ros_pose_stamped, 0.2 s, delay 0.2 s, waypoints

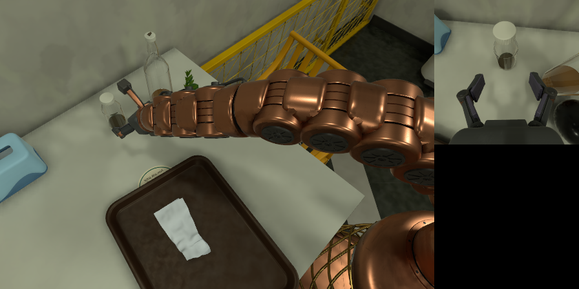R 830 284 76, 73 13 -67, 18 -98 0, 86. Camera 349 451 718, 35 -38 -86, -70 -71 4
pose: {position: {x: 0.8302, y: 0.2842, z: 0.0764}, orientation: {x: -0.911, y: -0.081, z: -0.403, w: 0.037}}
gripper: {position: 0.0858}

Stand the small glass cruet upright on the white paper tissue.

pose: {position: {x: 0.8655, y: 0.2915, z: 0.0664}, orientation: {x: -0.912, y: -0.083, z: -0.399, w: 0.037}}
